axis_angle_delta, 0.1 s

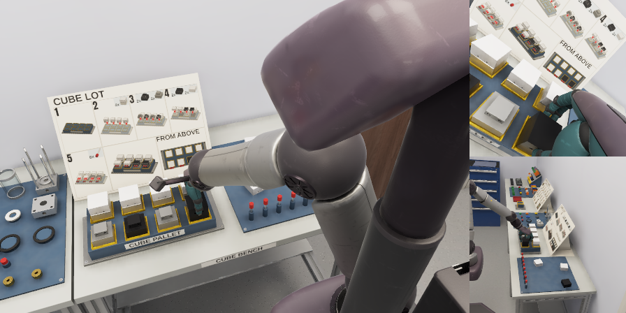R 456 245 890, 0 1 -100, 100 -1 0, 45, tips 15 16 124, 24 76 126, 7 76 125, -10 43 56, -22 42 51. Base. Camera -199 336 1602, 72 -22 -65, -31 -95 -2

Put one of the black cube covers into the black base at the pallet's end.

position: 0.0 0.0 -0.1; rotation: 0.75 -0.52 0.41 0.1; gripper: 4.9; thumb: 0.0 -0.3 0.0; index: 0.0 0.3 0.0; middle: 0.0 0.3 0.0; ring: 0.0 0.0 0.0; little: 0.0 0.0 0.0
base: 0.0 0.0 0.0
